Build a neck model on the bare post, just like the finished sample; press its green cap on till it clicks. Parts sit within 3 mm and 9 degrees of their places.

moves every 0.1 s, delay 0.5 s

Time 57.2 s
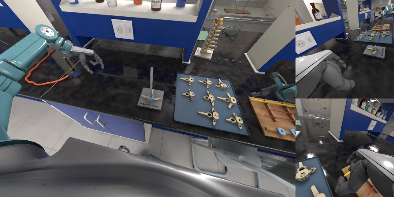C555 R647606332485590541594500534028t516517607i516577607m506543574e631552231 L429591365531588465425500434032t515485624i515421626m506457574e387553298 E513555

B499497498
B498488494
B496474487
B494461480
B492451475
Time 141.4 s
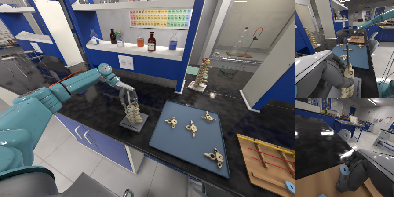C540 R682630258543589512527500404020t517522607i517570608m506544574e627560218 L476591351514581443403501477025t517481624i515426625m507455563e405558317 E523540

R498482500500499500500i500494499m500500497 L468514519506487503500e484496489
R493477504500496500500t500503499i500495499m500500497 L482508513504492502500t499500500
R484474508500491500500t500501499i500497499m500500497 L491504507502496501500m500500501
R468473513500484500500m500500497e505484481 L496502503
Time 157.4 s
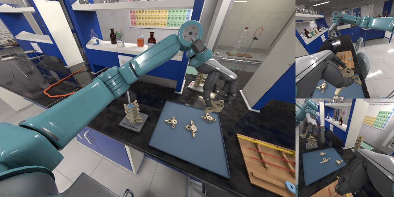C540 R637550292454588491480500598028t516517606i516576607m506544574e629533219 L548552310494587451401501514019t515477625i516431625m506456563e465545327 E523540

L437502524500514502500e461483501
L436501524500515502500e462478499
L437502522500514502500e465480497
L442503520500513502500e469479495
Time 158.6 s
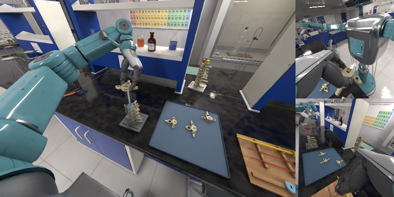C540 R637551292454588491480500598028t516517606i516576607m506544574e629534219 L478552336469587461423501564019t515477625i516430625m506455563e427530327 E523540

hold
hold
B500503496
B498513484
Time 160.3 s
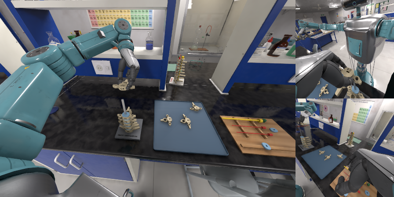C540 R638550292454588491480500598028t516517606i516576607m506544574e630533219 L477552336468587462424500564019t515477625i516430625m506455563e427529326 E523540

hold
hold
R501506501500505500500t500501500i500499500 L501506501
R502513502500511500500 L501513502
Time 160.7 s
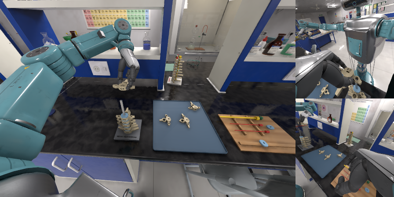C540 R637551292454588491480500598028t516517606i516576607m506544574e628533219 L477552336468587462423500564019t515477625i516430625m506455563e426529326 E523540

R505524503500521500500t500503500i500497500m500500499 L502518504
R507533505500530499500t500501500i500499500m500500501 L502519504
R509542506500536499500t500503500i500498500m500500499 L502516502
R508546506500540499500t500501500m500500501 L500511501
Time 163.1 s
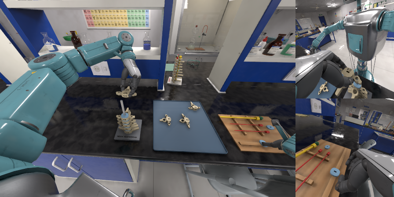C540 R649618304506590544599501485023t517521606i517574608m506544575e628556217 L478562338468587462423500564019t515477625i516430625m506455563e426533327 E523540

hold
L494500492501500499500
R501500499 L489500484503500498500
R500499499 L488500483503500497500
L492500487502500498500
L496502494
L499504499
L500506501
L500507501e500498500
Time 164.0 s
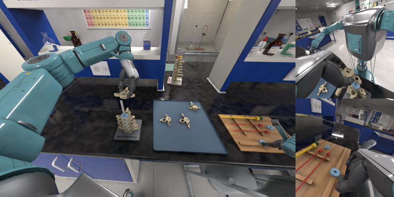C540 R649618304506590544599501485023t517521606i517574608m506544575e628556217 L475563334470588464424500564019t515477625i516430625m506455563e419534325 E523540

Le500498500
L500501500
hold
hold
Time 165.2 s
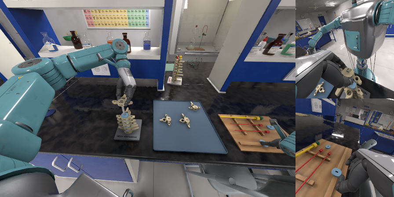C540 R650621307507590544599500484023t517521606i517574608m506544575e627557221 L473574332471589465424500565019t515477625i516430625m506455563e416538324 E523540

R500504501
hold
L500501500
hold
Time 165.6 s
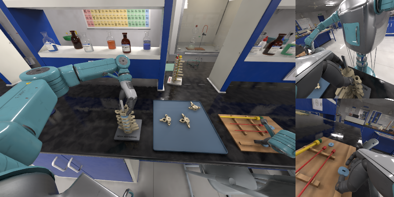C540 R651627311507590544599500484023t517521606i517574608m506544575e625560226 L473587332470589465424500564019t516477625i516430626m506455563e415543324 E523540

Rt500503500i500497500 Lt500492498i500508498
R500501500t500505500i500495500 Lt500497500i500503500
L500500500t500501500i500499500
Ri501495500 Lt500501500i501499500
Rt500502500i501495500 L500499500t500502500i500498500
Ri501495500 L500493500t500502500i500498500e500493500
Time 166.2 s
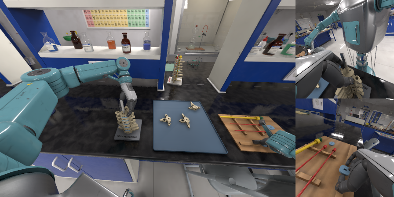C540 R651628312507590544599500484023t517521606i517574608m506544575e625560227 L473587332471589465424500564019t516477625i516430626m506455563e415544324 E523540

Rt500498500i500499500 L502486503t500506500i500494500m500501502
Rt500501499i500499499m500500498 L510481515500499500500t500505500i500495500m500501505
Rt499503499i500498498m500500497 L515478528500495500500t500503500i500497500m500502507
R500499501t499501499i500499499m500500497 L504473536500483500500m500501507
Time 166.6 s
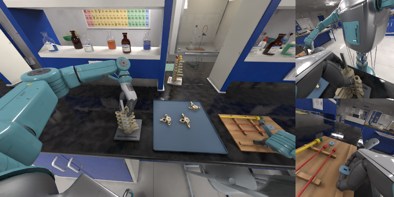C540 R651628312507590544599500484016t517525606i517568608m506544575e625560227 L473587332471589465424500564022t516479625i516428626m506455563e415544324 E523540

R500496500t499502500i500497500m500500497 L487470539500471500500m500500506
R499489499t500501500m500500497 L473468539500464500500
R498482500m500500497 L469467538500461500500e474485489
R491477501500497500500t501502500m500500497 L469467538500460500500m500500501e474484487
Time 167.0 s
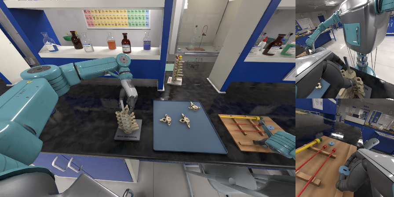C540 R651628312507590544599500484015t518525606i518566608m506544574e625560227 L476582336471589465423500563029t516483625i516423626m506456566e421540326 E523540

R482472502500494500500t500502499 L470469537500461500500
R465470504500490500500 L472472533500464500500
R451468507500486500500i501497498e503487498 L475474528500469500500
R444469507499483500500t500502499i501496498m500500499e502487501 L481481521500477500500
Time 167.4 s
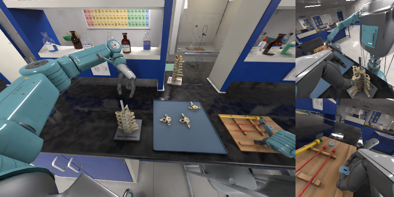C540 R651625312507590544599500484014t517526606i517566608m506544570e626559226 L470568352489589455403500525029t516484625i516423626m506456573e415535323 E523540

R443469506499482500500t500503499i501495498m500501498e501488503 L487487515500484500500
R442469506500483501500m500501498e499490507 L493492509500490501500
R442468507500483501500t500504498i501494497m500501498e498490511 L496495505500494501500
R441468507500482501500m500500498e496489516 L498498502
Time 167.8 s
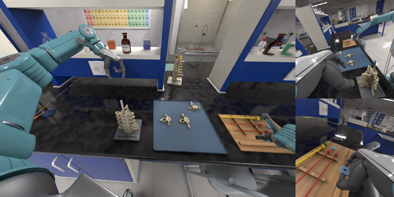C540 R639613313502590544600500495014t518526606i517566608m506544567e627554223 L459555367515588456405500470029t516484625i516423626m506456574e406531319 E523540

R440468507500482500500m500500498e495489519
R441468507500482500500e493489522
R443469507499482501500i501494498e491487524
R443469507499483501500t500503498i501495498e489485527
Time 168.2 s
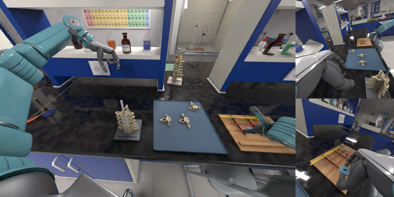C540 R614600316492590543598500520014t518526607i518566608m506545565e627549226 L454550373524588459414500450029t516484625i516423626m506456574e404529317 E523540

R441469506500483500500t499501499i500497499e485484530
R440470506500482500500m500500502e483485530
R440472505500482501500e480485530
R439476505500482501500i501496498m500500502e478486530
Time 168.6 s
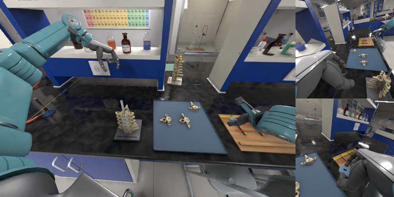C540 R589586319481590540589499545014t518527607i518566608m506545563e624544235 L454550373524588460414500449029t516484625i516423626m506456574e404529317 E523540

R437478506500482500500t500502499i501495498e473486532
R436482508500482500500t500503499m500500499e468489533
R435488508500482500500i501494498e466491531
R434492508500482501500t500504498m500500498
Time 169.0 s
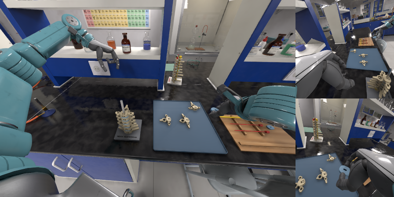C540 R563573321471590533575500567014t517526606i517566608m506545564e617538249 L454550373524588460414500449029t516484625i516423626m506456574e405529317 E523540

R434495508500482501500
R434497508500483501500i501493497
R434499507500483501500e457499522
R434501508500483501500e454498519
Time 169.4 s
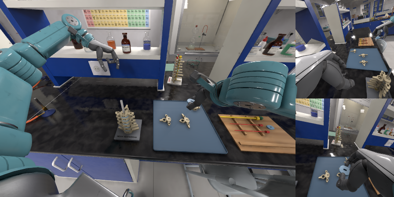C540 R536564324464590524554500584014t517526607i518566608m506545565e603532263 L454550373524588460414500449029t516484625i516423626m506456574e405529317 E523540

R437502508501483500500e457488513
R448504506501486500500e464482507
R464506505501491501500e473487504
R482508503501495501500
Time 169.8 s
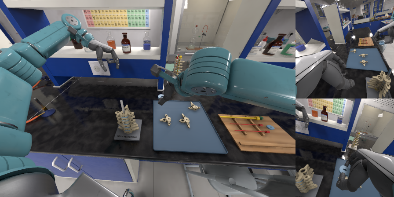C540 R507562327458590513531501595014t517527606i517566608m506545563e585531274 L454550373524588460414500449029t516484625i516423626m506456574e404529317 E523540

R495511502
R500508502i501494498
R501504501t500501499i501496498
Rm500500501
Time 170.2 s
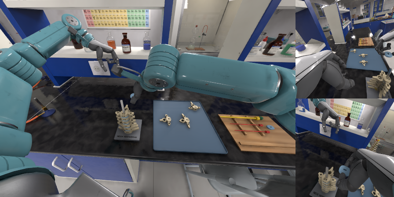C540 R482564329457590503509501600014t517527606i517566608m506545563e569526278 L454550373524588460414500449029t516484625i516423626m506456574e405529317 E523540

R501501500m500500502
Ri500497499m500499503
hold
R498500500
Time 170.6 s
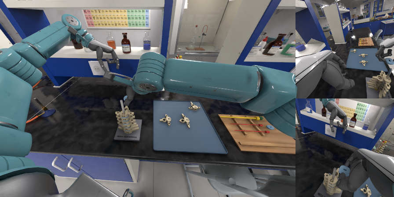C540 R479567330456590502506500600014t517527606i517566608m506545563e568528279 L454550373524588460414500449029t516484625i516423626m506456574e404529317 E523540

R490500501499501500500
R482500502498501500500
R481500502498501499500
R486500501498501499500
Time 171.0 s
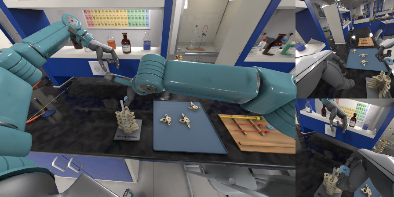C540 R479567330456590503506500600014t518526606i517566608m506544566e568528279 L454550373524588460414500449029t516484625i516423626m506456574e404529317 E523540

R493502501
R498504501
R499506500
R499507500
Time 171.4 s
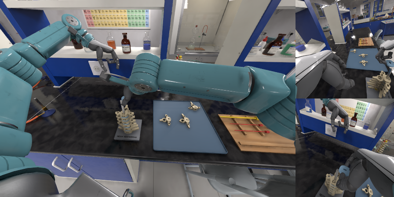C540 R474567331456590501507502600014t518526606i517566608m506544566e562528280 L454550373524588460414500449029t516484625i516423626m506456574e404529317 E523540

R499505500
hold
hold
hold
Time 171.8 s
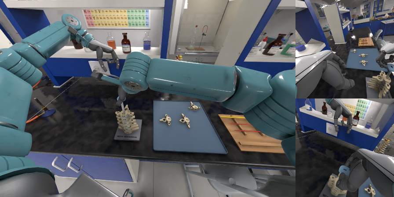C540 R472568331457590500508503600014t518526606i517566608m506544566e559529280 L454550373524588460414500449029t516484625i516423626m506456574e404529317 E523540

R500509501
R500519501501500500500e501507501
R500530501i500496498e503513501
R501536501501500500500e503525502
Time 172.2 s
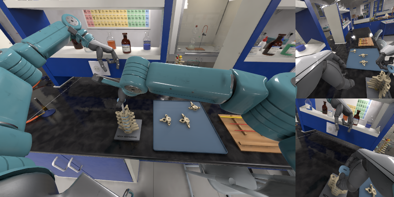C540 R471570331457590500508503600014t518526606i517566608m506544566e559529280 L454550373524588460414500449029t516484625i516423626m506456574e404529317 E523540

R501532501t499501499e501529502
R501522500t499502499
R501513500i500497499
R501508500
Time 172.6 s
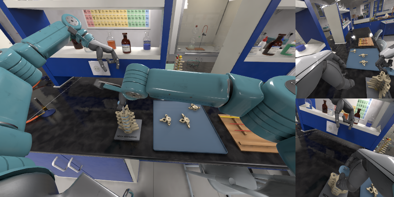C540 R471577331457590501508502600014t518526606i517566608m506544566e559532281 L454550373524588460414500449029t516484625i516423626m506456574e404529317 E523540

R500504501t499501499
hold
Rt499502499
Ri501496499
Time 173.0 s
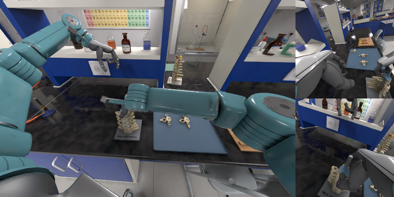C540 R472587331457590502508502600014t518526607i517566608m506544566e560541281 L454550373524588460414500449029t516484625i516423626m506456574e404529317 E523540

Rm500501499
R501500500t500501500i500499500m500500499
Rt500499500i500501500m500499500
R500500500t500498500m500499501
R501499500t499497500i499502500
R503492500t499497500i499503500
R509484500t499494500i499507500m500500501
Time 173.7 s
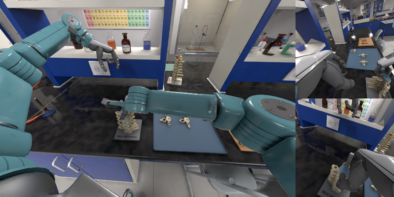C540 R472588331457590502508502600014t518526607i517566608m506544566e560542281 L454550373524588460414500449029t516484625i516423626m506456574e405529317 E523540

R522480499t499496500m500500504
R536481498m500500506
R552490494500502500500m500500505e547493490
R562501490500505500500m500500504e556499484
R567507488500506500500e558501478
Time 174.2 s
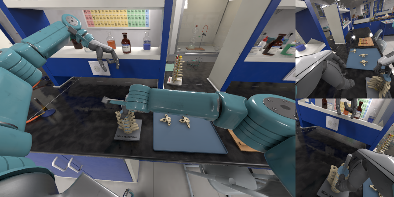C540 R474585331457590502508502600020t517521607i517570608m506543567e562540281 L454550373524588460414500449029t516484625i516423626m506456574e405529317 E523540

R567510487499505500500
R567510486499505500500
R567511485500506500500e552506462
R569510485500506499500e548504457
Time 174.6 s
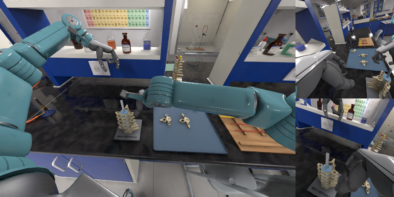C540 R494580329457590504511501599025t516519607i516574608m506543573e581538276 L454550373524588460414500449029t516484625i516423626m506456574e404529317 E523540

R570510486499506499500e546504451
R569511486499506500500e541504447
R568511487500505500500e534504445
R567511487500505500500e527503446
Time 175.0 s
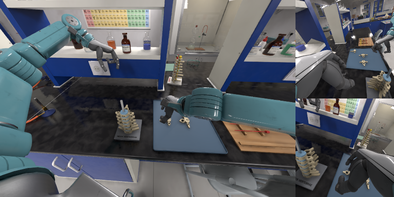C540 R523584322457590508520501598025t516519607i516574608m506543574e605540262 L454550373524588460414500449029t516484625i516423626m506456574e404529317 E523540

R566511486499506500500
R566510486500506500500
R568509487500506499500
R569510487500506499500
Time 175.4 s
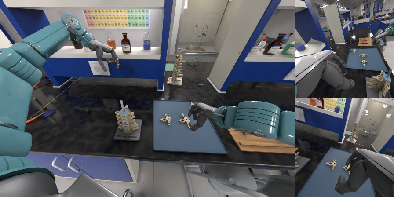C540 R552589317458590512528501596025t516519607i516574608m506543574e622542240 L454550373524588460414500449029t516484625i516423626m506456574e404529317 E523540

R569510487500506500500e504498460
R569510487500506500500e502496465
R570510487500506500500
R569511487500506500500
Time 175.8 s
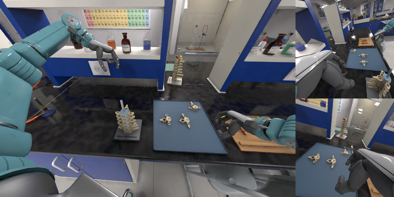C540 R581593311459590515536500593025t516519607i516574608m506543574e629543217 L454550373524588460414500449029t516484625i516423626m506456574e404529317 E523540

R568510487500506499500
R568509486500506499500
R568509485500506499500
R568509485500506499500
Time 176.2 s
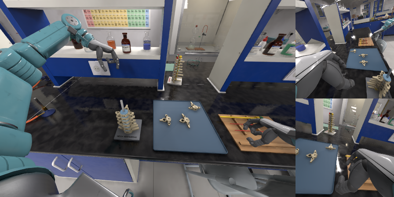C540 R611597305460590519544501590025t516519607i516574608m506543574e630543202 L454549373524588460414500449029t516484625i516423626m506456574e404529317 E523540

R568510486500506500500
R568510487500505500500
R566511487500505499500e500508526
R551514490500505499500
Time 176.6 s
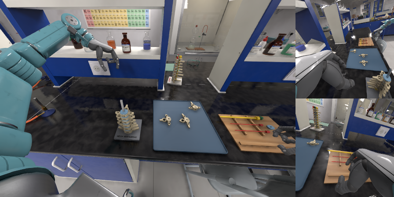C540 R640601298463590523552500585025t516519607i516574608m506543574e630544197 L454549373524588460414500449029t516484625i516423626m506456574e404529317 E523540

R534516494
R517516497500502499500
R506511500
R501506500
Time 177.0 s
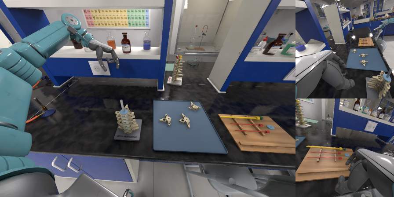C540 R669606292464590525559501581025t516519607i516574608m506543574e630548205 L454549373524588460414500449029t516484625i516423626m506456574e404529317 E523540

hold
hold
hold
B500496504
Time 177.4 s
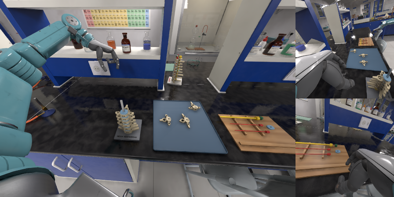C540 R678612291465590527561500579025t516519607i516574608m506543574e629552212 L454550373524588460414500449029t516484625i516423626m506456574e404529317 E523540

B499486514
B499473527
B498460540
B498449549
B499443555
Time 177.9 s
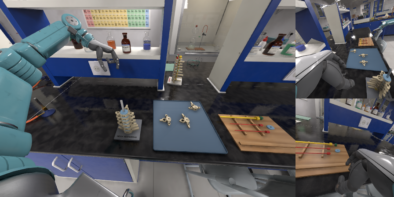C540 R678612291466590527561500579025t516519607i516574608m506543574e630552212 L454550373524588460414500449029t516484625i516423626m506456574e405529317 E523540

B499441558
B499444557
B499450551
B499459541
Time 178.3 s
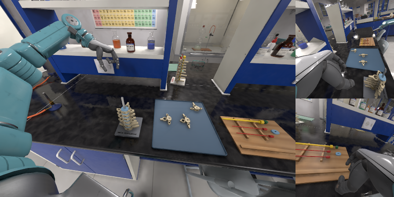C540 R678612291466590527561500579025t516519607i516574608m506543574e632552213 L454550373524588460414500449029t516484625i516423626m506456574e406529314 E523540

B499470529
B499484516
hold
hold
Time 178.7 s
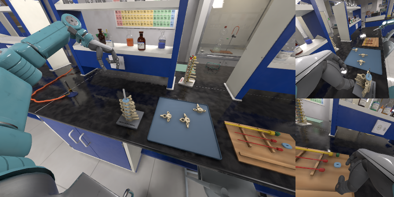C540 R678612291465590527561500579025t516519607i516574608m506543574e631552214 L454549373524588460414500449029t516484625i516423626m506456574e405529314 E523540

hold
hold
hold
hold
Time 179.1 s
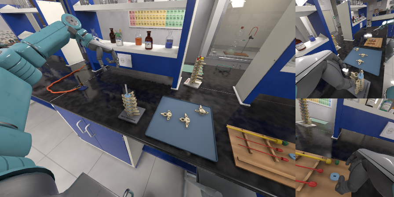C540 R678612291465590527561500579025t516519607i516574608m506543574e628552212 L454549373524589460414500449029t516484625i516423626m506456574e404529317 E523540

hold
hold
hold
L508499498500497500500
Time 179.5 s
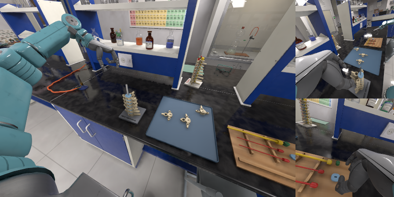C540 R678612291465590527561500579025t516519607i516574608m506543574e629552212 L454550373524588460414500449029t516484625i516423626m506456574e404529317 E523540

L519498496500493500500
L536496493500487500500
L552496490500481500500
L561501487500476499500
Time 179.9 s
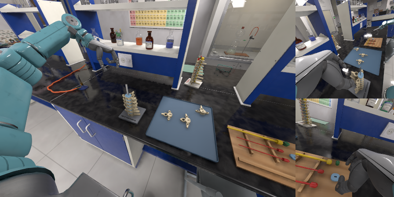C540 R678612291466590527561500579025t516519607i516574608m506543574e629552212 L454550373524588460414500449029t516484625i516423626m506456574e404529317 E523540

L564508486500473499500e498493497
L561520487500472498500t499500500
L557532487500472498500
L550545488501473499500
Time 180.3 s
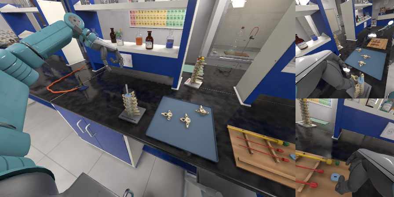C540 R678612291466590527561500579025t516519607i516574608m506543574e629552212 L465549371529588463422499437029t516484625i516423626m506456574e401529315 E523540

L543553490501474499500
L538559490501474498500
L536561490501475498500
L535562490501475499500e550520523
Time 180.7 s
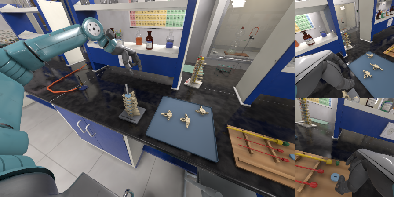C540 R678612291466590527561500579025t516519607i516574608m506543574e629552212 L492555366541588477452499412029t515484625i516423626m506456574e403527316 E523540

L536562491501475499500e558526521
L534560492501475499500e563533516
L531557493500476499500e562536509
L522548494500482500500e549532502
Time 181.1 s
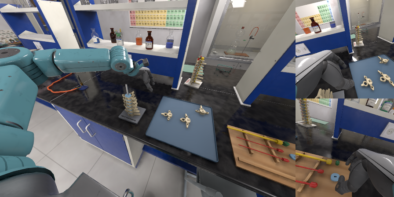C540 R678612291466590527561500579025t516519607i516574608m506543574e629552212 L510577362548588494488500401029t515484625i516423626m506456574e415531323 E523540

L513536496501489500500e531525498
L506524498501495500500e516516498
L502515499500498500500
L500507500
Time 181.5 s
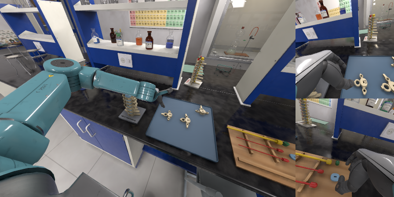C540 R678612291466590527561500579025t516519607i516574608m506543574e629552212 L525603359548587512524500403029t515484625i516423626m506456574e441544330 E523540

L500502500
hold
hold
L504502502
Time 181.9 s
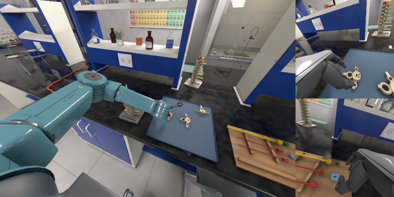C540 R678612291466590527561500579025t516519607i516574608m506543574e629552212 L530617357546587519537501407029t515484625i516423626m506456574e450551329 E523540

L509505504
L514509506
L516511508
L511511506
